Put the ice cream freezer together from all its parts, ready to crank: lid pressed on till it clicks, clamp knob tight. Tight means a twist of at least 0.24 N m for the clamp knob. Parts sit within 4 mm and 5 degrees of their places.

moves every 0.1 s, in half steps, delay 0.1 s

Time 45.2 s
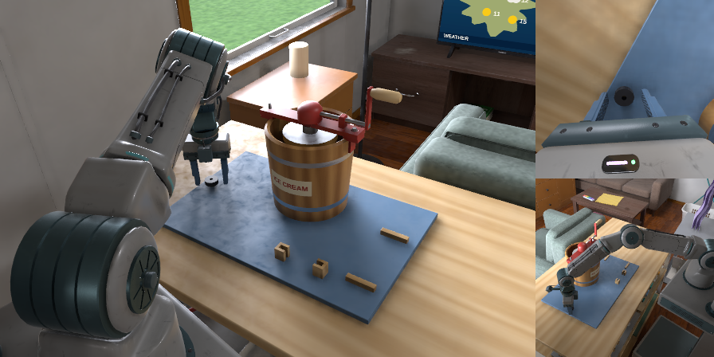C534 R457672503501600500600499500060e468567429

R501498498500500500460
R501500498500500500460
R500500500500500500460
R500500500500500500467
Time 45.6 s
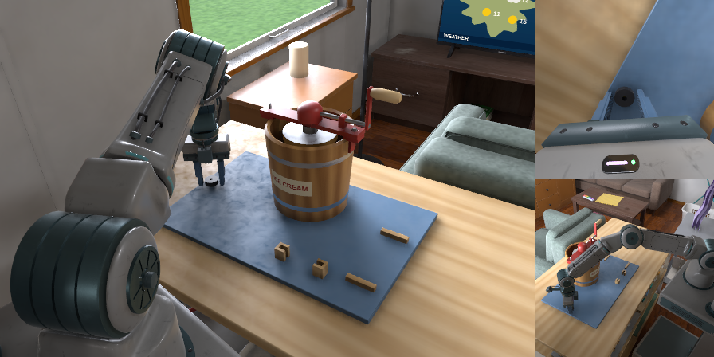C534 R457673503501600500600499500033e468567429

hold
hold
R502470501500492500500
R504438499500482500500
R513412498500470500500
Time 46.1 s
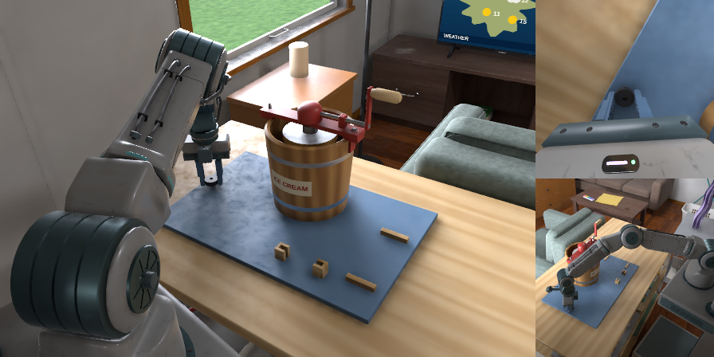C534 R457671503501600500600499502033e468566429

R522404496499460502500
R537404496499446502500
R547408495500438500500
R554412495498438499500
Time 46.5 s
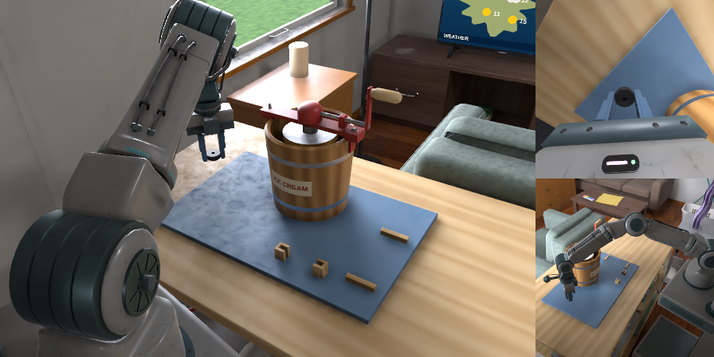C534 R464648502500600501593499538033e476551422

R557412496498444499500
R560414494500446500500e543470473
R560414492500446500500
R560416492500446500500
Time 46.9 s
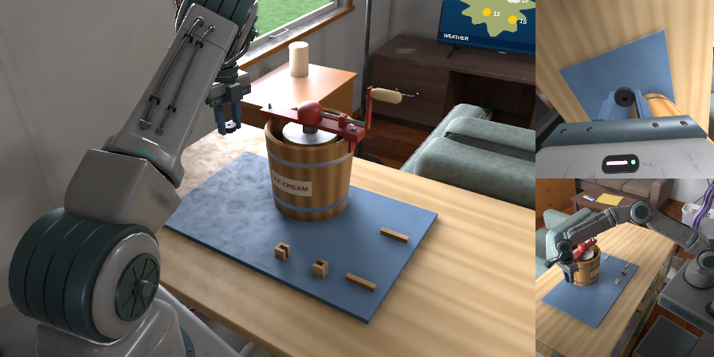C534 R476630501501600500569499573033e485544416

R559414496500448500500
R559416496500448500500
R556422495500446500500
R547444495500446500500
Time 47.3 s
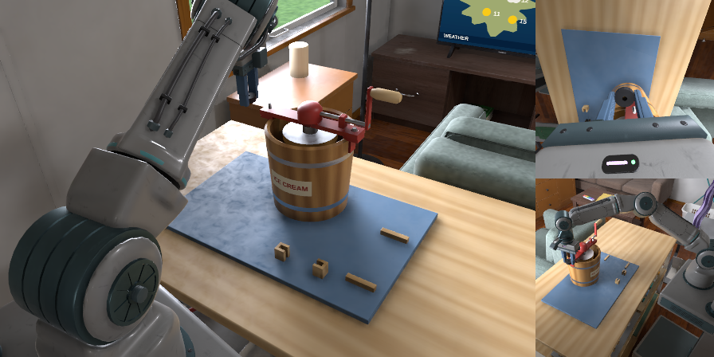C534 R489611500500600501535499594033e490540412

R538468497500448500500
R528502498500452500500
R520528497500458500500
R511540497500468500500
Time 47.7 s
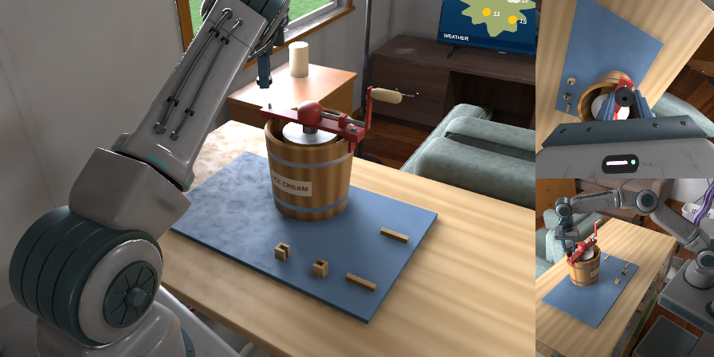C534 R496607499500600500499500600033e493541411

R504534499501480498500
R502520501
R500508500500498500500
hold
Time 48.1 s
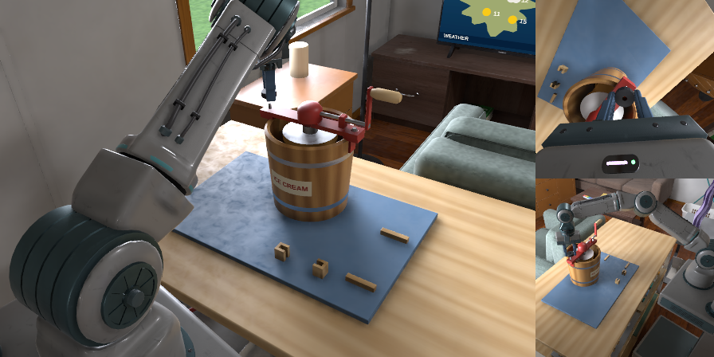C534 R497613499501600500486500599033e494543411

hold
R498506499
R498514501
R499518502
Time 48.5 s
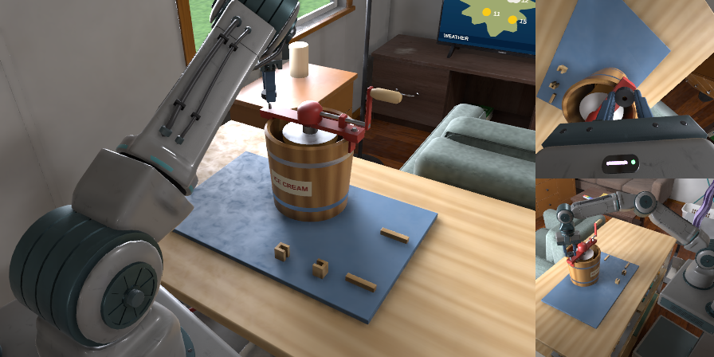C534 R497614499501600500486500599033e494543411

R500516500
R500516500
R500514500
R498508499
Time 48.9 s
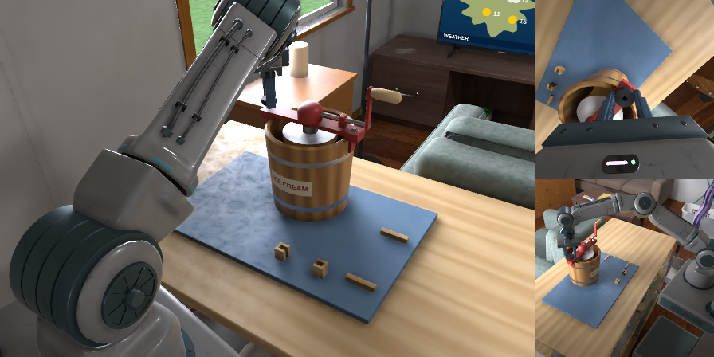C534 R497617499501600500486500599033e495545412

hold
hold
R498508501
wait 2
R496508501502546501500
R496508501502592501500e494492500
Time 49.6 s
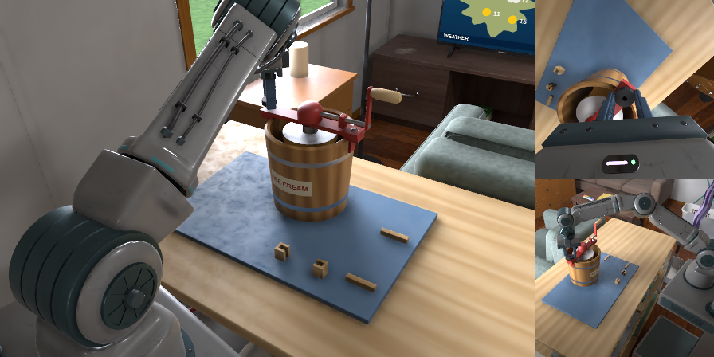C534 R497618499501600501490500599033e494544412

R496508501500610500500
R498508501500612500500
R498508501500614500500
R498508501500614500500
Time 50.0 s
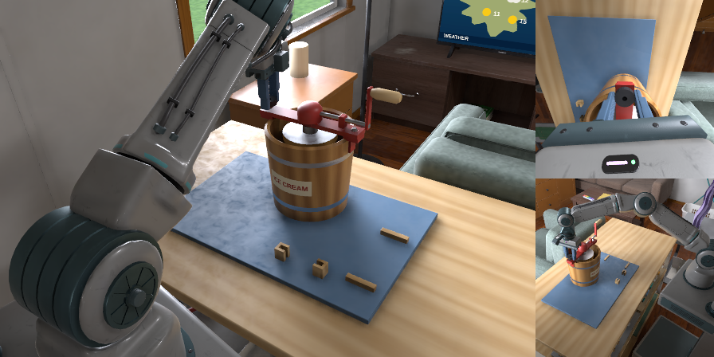C534 R497618499501600501565499576033e491542413

R497508503502614501500
R497508503502614501500
R499508504501612502500
R499508504499612502500e486498504
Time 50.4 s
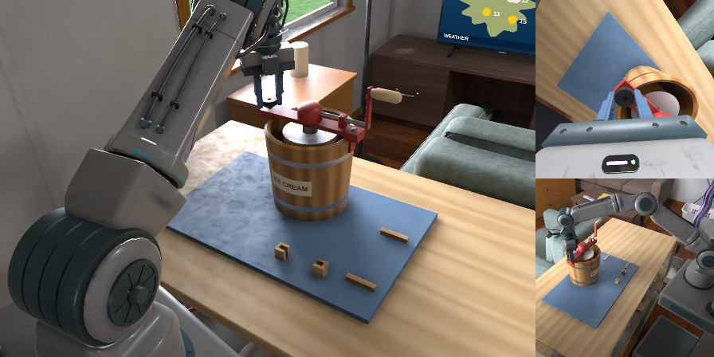C534 R497618499501600501600499503033e487539413

R501508502500614500500e486496504
R501508502502614501500e484494504
R501508502502614501500
R501508502502614501500
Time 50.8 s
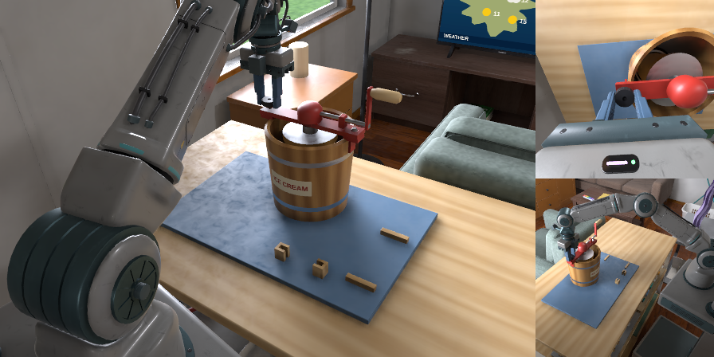C534 R497618499501600501569500428033e483538414

R501508502502614501500
R501508502502612501500
R502508501500612500500
R502508501500614500500
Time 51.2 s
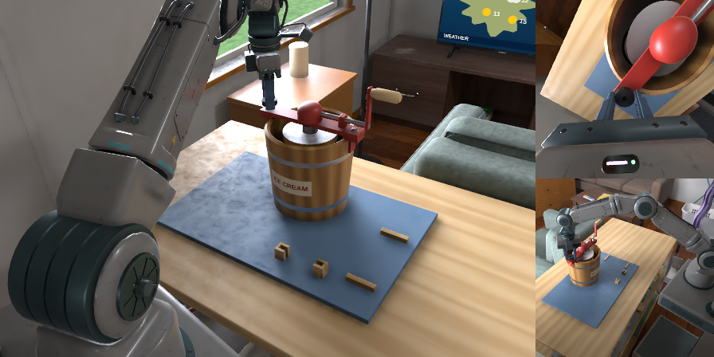C534 R497618499501600501493501400033e478537415

R502508501502614501500
R502508499502614501500
R502508499500614500500e486500504
R502508499500606500514
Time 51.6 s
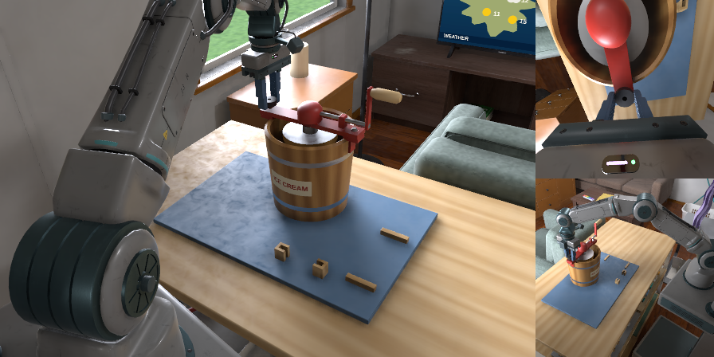C534 R497618499501600501421501439033e474537416

R502508499500566500512
R500502500500524500500
hold
R500498500500494500500
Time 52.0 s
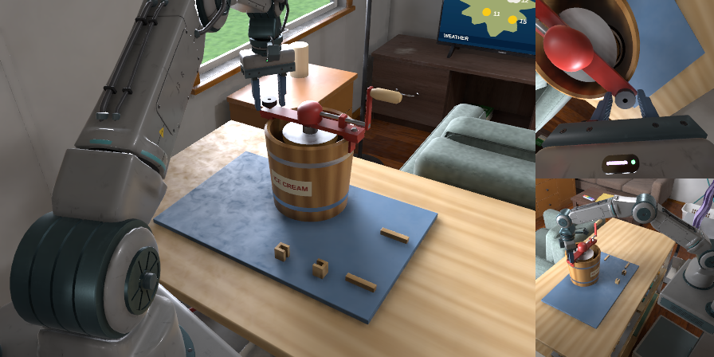C534 R497619499501600501403501474045e473537417

R500500500500454500500
R498500499500412500500
R501500498500392500500
R500500500500388500500
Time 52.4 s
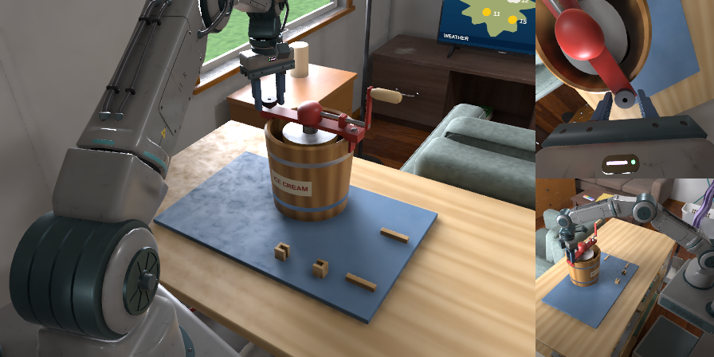C534 R497619499501600501417501444045e474537416

R500500500500388500500
R500500500501388498500
R501500498501388498500
R500500500500388500500
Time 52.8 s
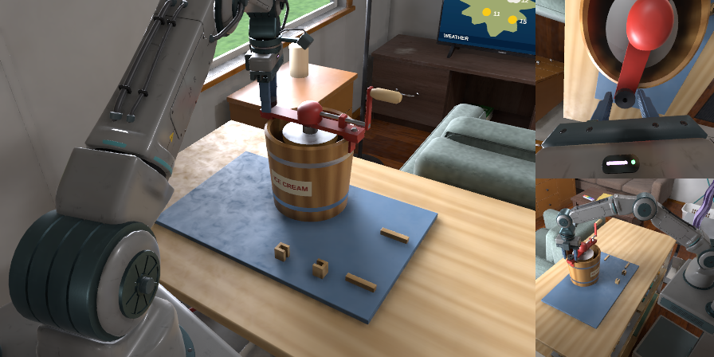C534 R497619499501600501496501400045e479537415

R500500500498388499500
R502500499500390500500
R501498498500390500500
R502498499500388500500e526510495
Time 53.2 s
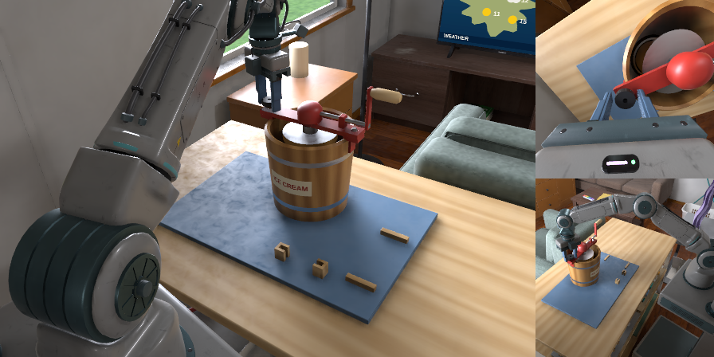C534 R497619499501600501571500430045e484538414

R499500502500388500500
R500500500500388500500
R500500500501388498500
R500500500501388498500
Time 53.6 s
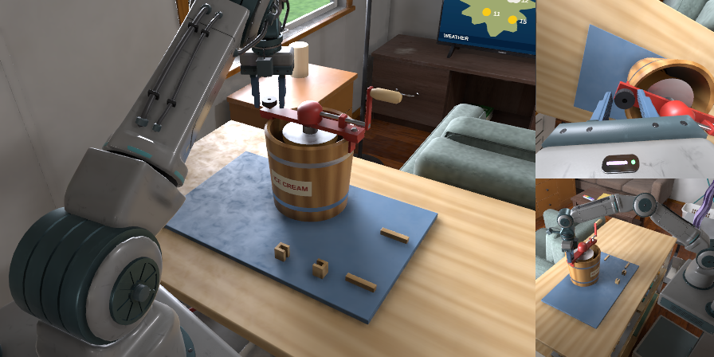C534 R497619499501600501600499507045e489540413

R500500500498390499500
R500500500498390499500
R500500500500388500500
R501500498500388500500e524512495
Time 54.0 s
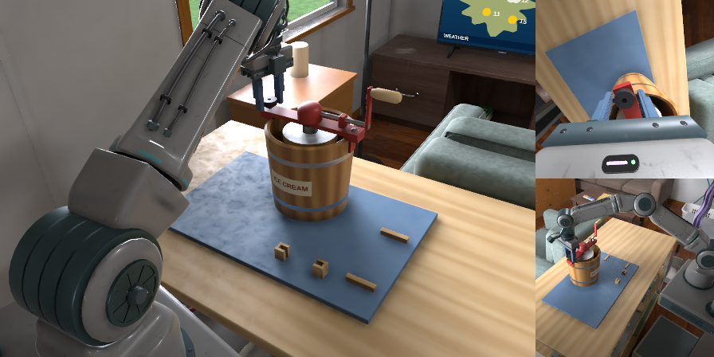C534 R497619499501600501562499578045e492543413

R501500498500388500500
R500500500500396500500
R500498500501434498500
hold
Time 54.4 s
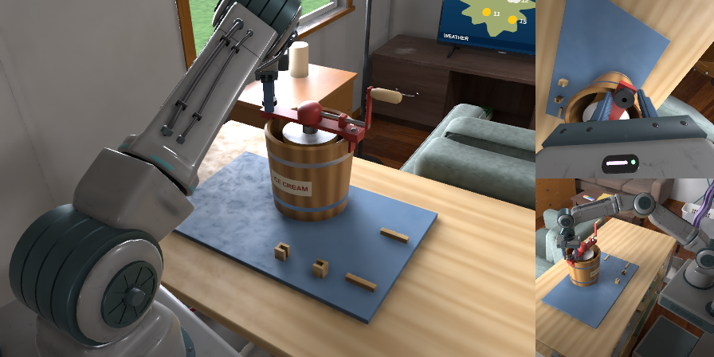C534 R497619499501600501490499599045e495545412

R500500500
R500502500500500500460
R498500499500500500460
R500500500500500500463
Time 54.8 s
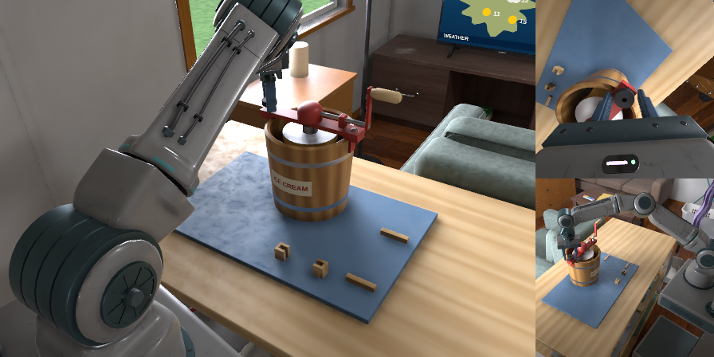C534 R497619499501600501485500599032e495545412

hold
R498500499
hold
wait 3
R498500499499548502500
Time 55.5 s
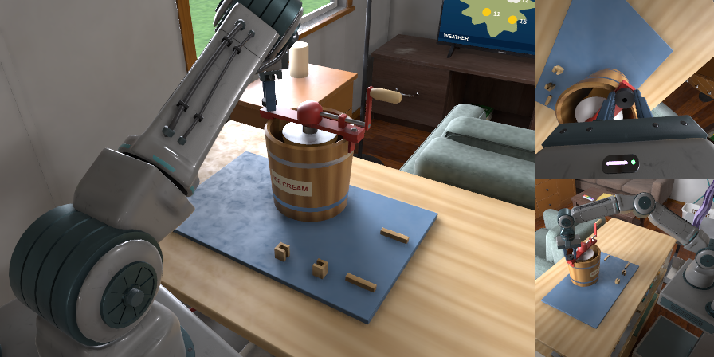C534 R497619499501600501485499599032e495545412

R498500499501594502500
R498500499502610501500
R498500501500610500500
R498500501502612501500e487494502
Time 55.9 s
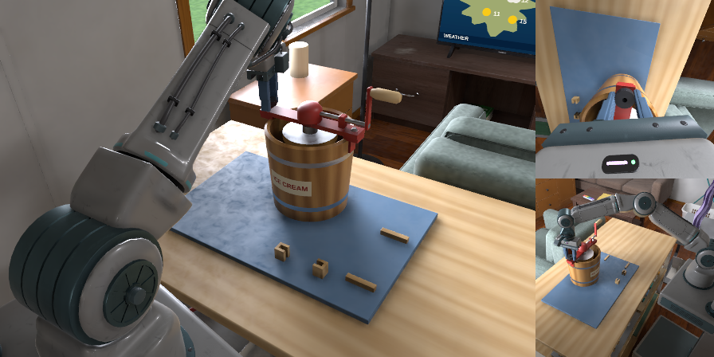C534 R497619499501600500557499582032e492542413

R498500501502612501500
R499500502502612501500
R499500502502612501500
R499500502502612501500
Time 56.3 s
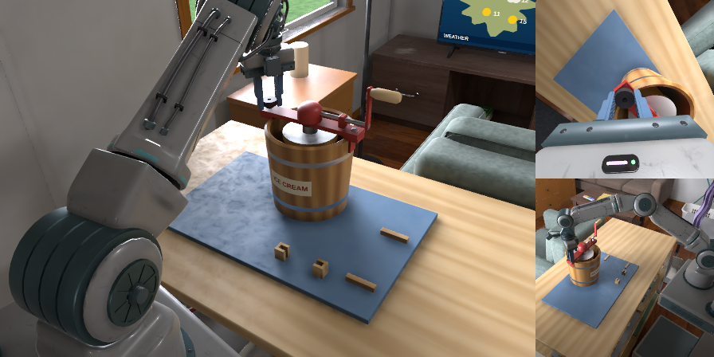C534 R497619499501600500597499523032e489541413

R499500502502612501500
R499500502502612501500
R499500502502612501500
R502500501502612501500
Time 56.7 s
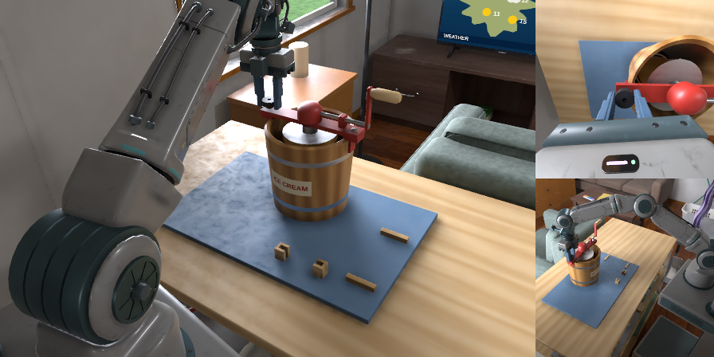C534 R497619499501600500576500435032e484539414

R502500501502612501500e487492501
R502500501502612501500
R502500501502612501500
R500500500502612499500
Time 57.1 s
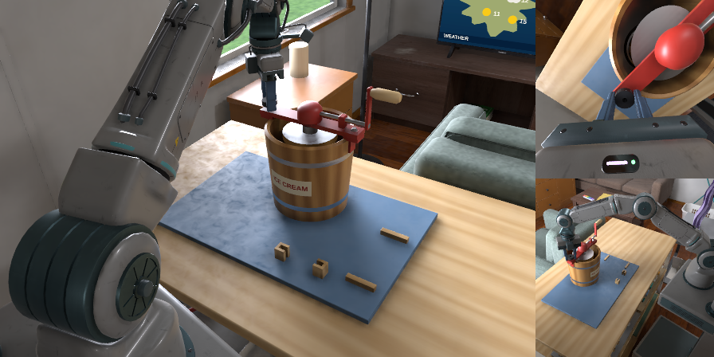C534 R497619499501600500513500401032e481538415

R500500500500612500500
R500500500502612501500
R502500501500612500500
R502500501500612500500
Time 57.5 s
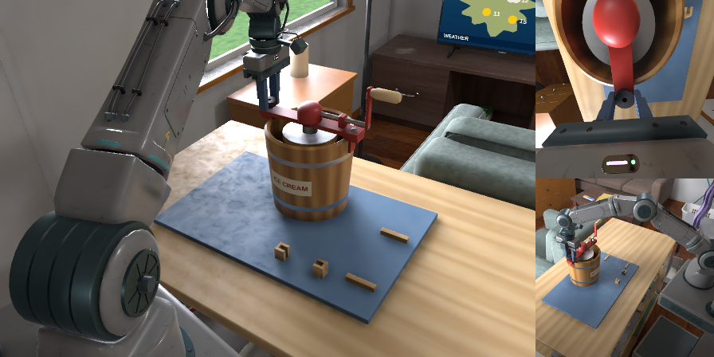C534 R497619499500600501435501424032e476537416

R502500501500604500514
R500500500500564500513
R501500498501522498500
hold
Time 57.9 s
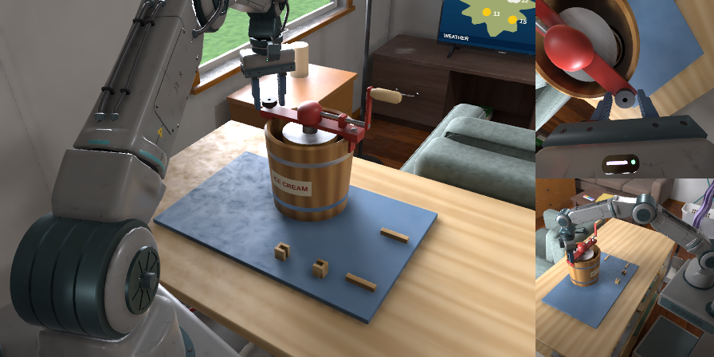C534 R497619499501600501403501474045e472537417

R500500500500492500500
R500500500500454500500e518500497
R500500500500412500500
R500498500500392500500
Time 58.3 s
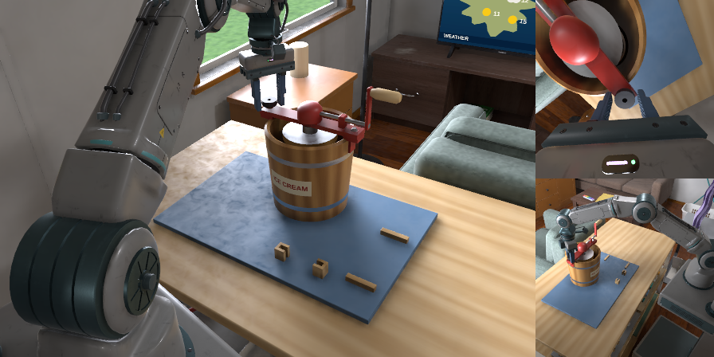C534 R497619499501600501417501444045e475537416

R498498499500388500500
R500500500500388500500
R500500500500388500500
R500500500500388500500
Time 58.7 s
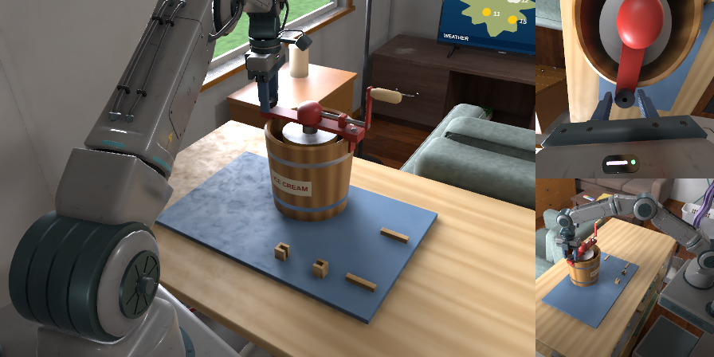C534 R497619499501600501486501401045e479537415

R500500500500388500500
R500500500500388500500
R501500498501390498500
R500498500501390498500
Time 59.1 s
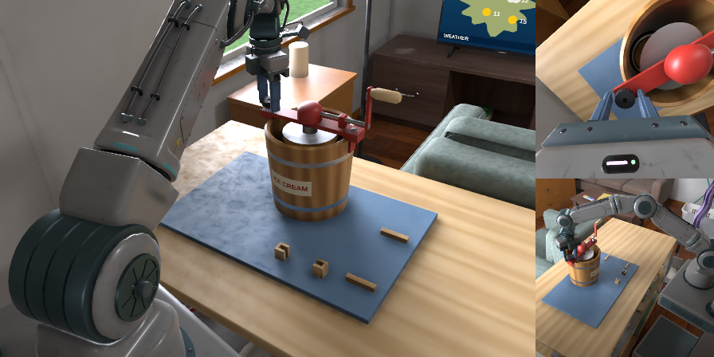C534 R497619499501600501564500423045e483538414

R502498499500388500500
R502500501498388499500e526512495
R501500498498388499500
R500500500500388500500
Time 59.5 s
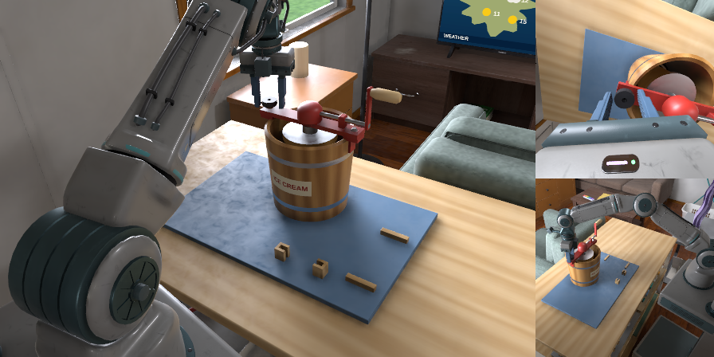C534 R497619499501600501600499496045e488540413

R500500500500388500500
R500500500500390500500
R498500499500390500500
R500500500501388498500
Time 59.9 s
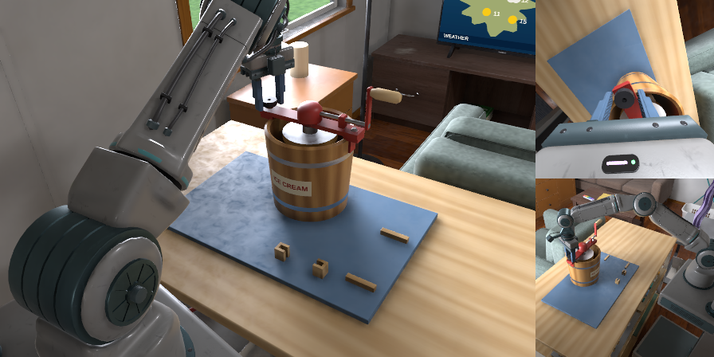C534 R497619499501600501570499571045e492542413

R500500500501388498500
R500500500500388500500
R501500498500396500500e521516498
R500498500500434500500
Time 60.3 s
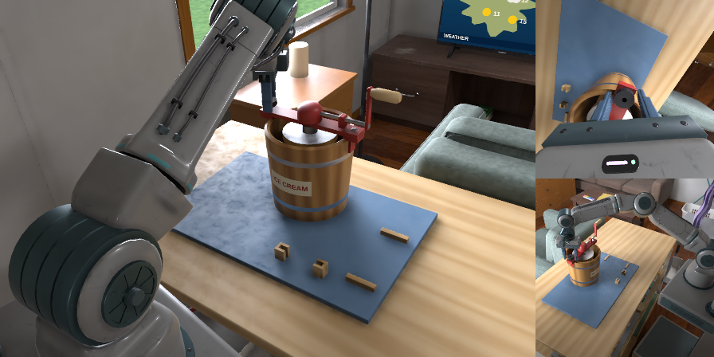C534 R497619499501600501496499600045e495545412

hold
R498500499
R498502499500500500460
R500500500500500500460
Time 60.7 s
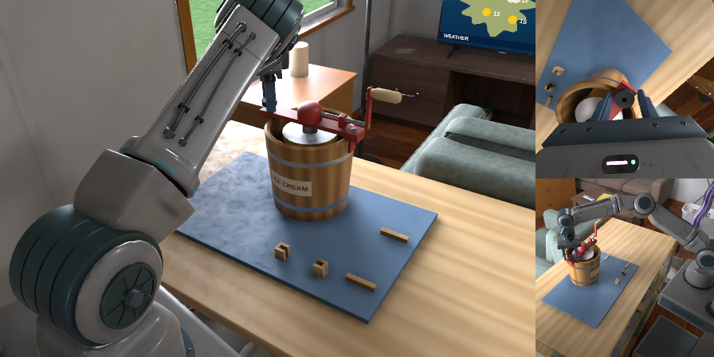C534 R497619499501600501485499599041e496545412

R500500500500500500460
hold
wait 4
R500500500500548500500
R500500500500594500500
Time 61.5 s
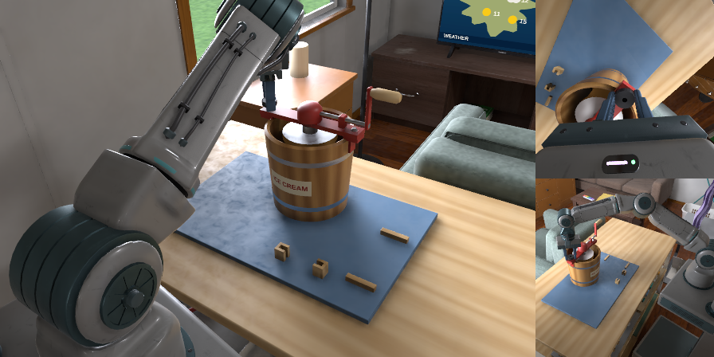C534 R497619499501600501499499600033e495545412

R500500500500610500500
R500500500500610500500
R500500500500612500500
R500500500500612500500
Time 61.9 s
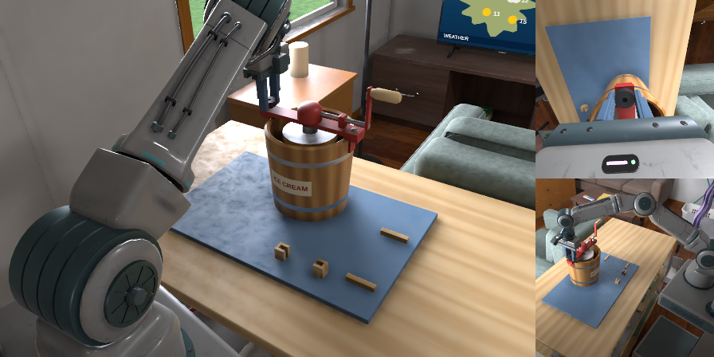C534 R497619499501600501565499576033e492543413

R500500500502612501500e487490502
R500500500502612501500
R500500500502612501500
R500500500500612500500
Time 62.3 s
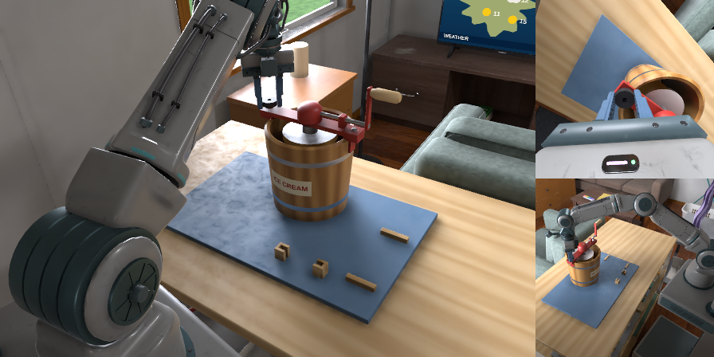C534 R497619499501600501600499492033e487540413

R500500500499612502500
R500500500501612502500
R500500500502612501500
R500500500502612501500e487494502
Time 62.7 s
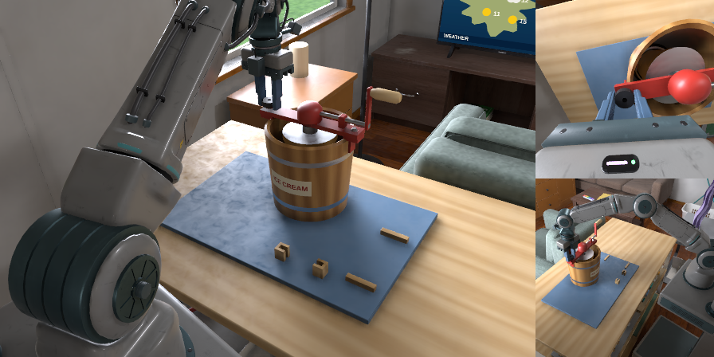C534 R497619499501600501560500420033e482538414

R500500500502612501500
R500500500502612501500
R500500500502612501500
R500500500502612501500
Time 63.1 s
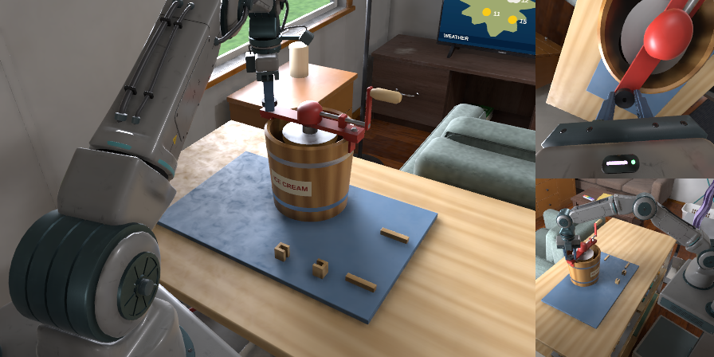C534 R497619499501600500481500402033e479538415

R500500500502612501500
R500500500502610501500
R502500501502610501500
R502500501500604500514
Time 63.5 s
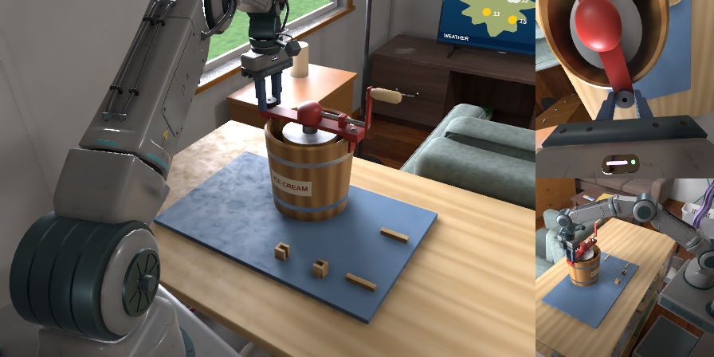C534 R497619499501600501415501447033e474537417

R502500501500566500512
R500500500500524500500
hold
R500498500501492498500
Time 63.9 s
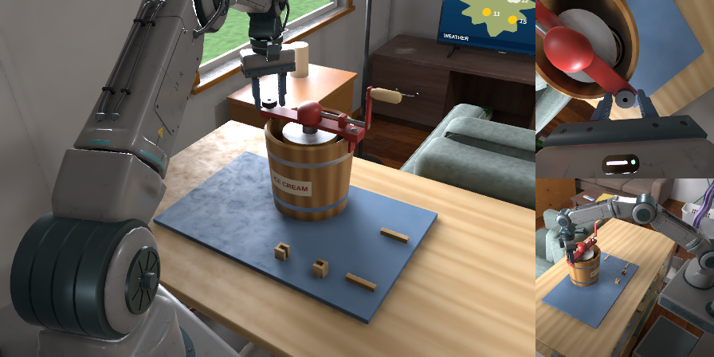C534 R497619499501600500403501475045e472537417

R500500500501452498500
R500500500500412500500
R501500498500392500500e529498492
R501500498500388500500
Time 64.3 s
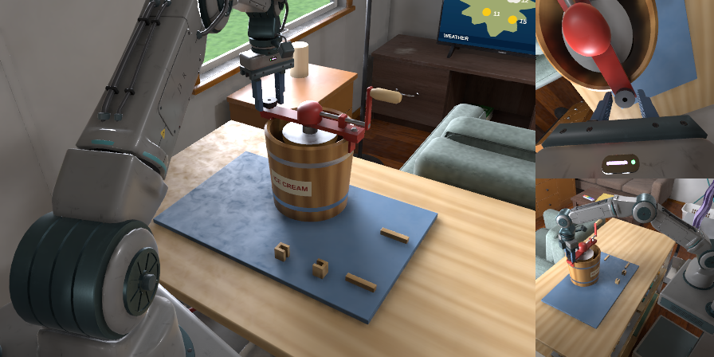C534 R497619499501600501430501428045e475537416

R500498500500388500500
R500500500500388500500
R500500500500388500500
R501500498500390500500
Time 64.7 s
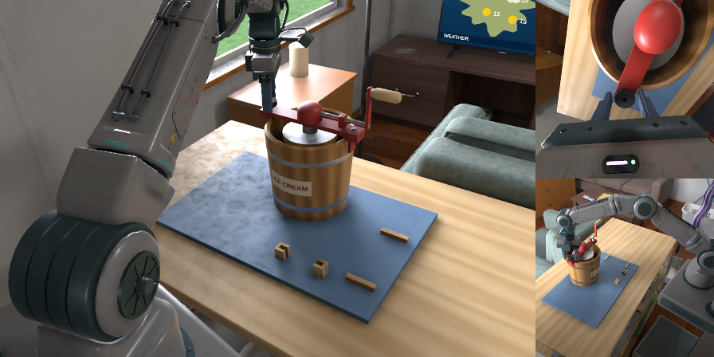C534 R497619499501600501507501400045e480537415

R500500500500390500500
R500500500500388500500
R500498500501388498500
R500498500501388498500
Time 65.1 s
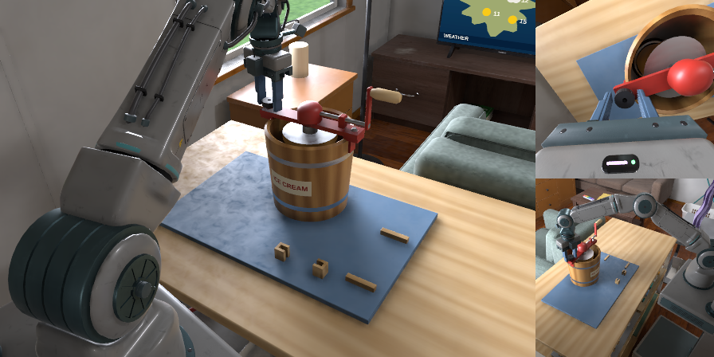C534 R497619499501600501578500438045e484538414

R500500500498388499500
R500500500498388499500
R500500500500388500500e524512495
R501498498500388500500
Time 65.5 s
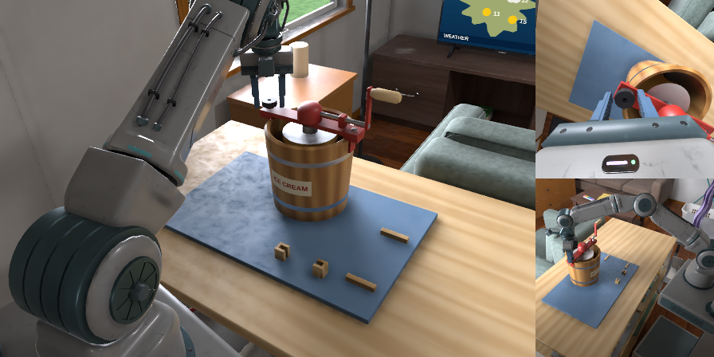C534 R497619499501600501600499507045e487540413

R502500499500390500500
R500502500501390498500
R500500500501388498500
R498498499500388500500
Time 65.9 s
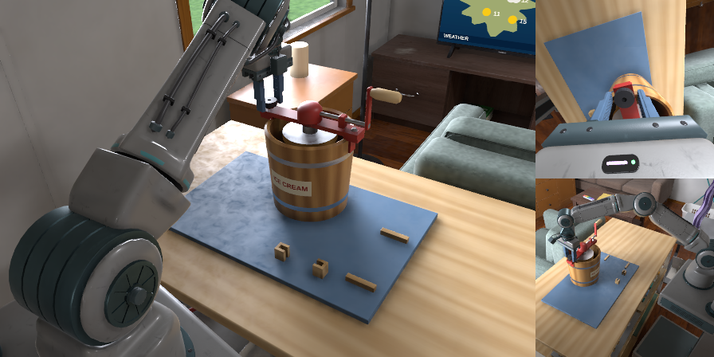C534 R497619499501600501554499584045e492543412

R500500500500388500500
R500500500500396500500
R500500500500434500500e513510498
hold
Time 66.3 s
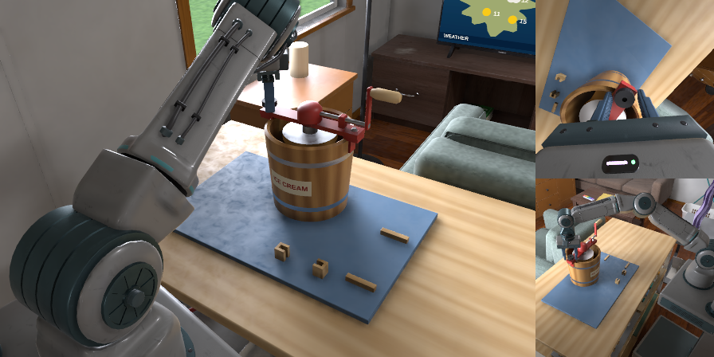C534 R497619499501600501487499599045e495545412

hold
R498500499500500500460
R498500499500500500460
R500500500500500500468
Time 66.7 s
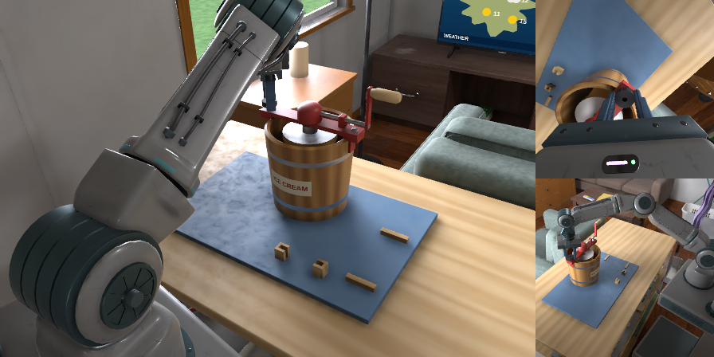C534 R497619499501600501485499599032e496545412

hold
R498500499
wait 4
R498500499500546500500
R498500499500594500500
R498500499500612500500
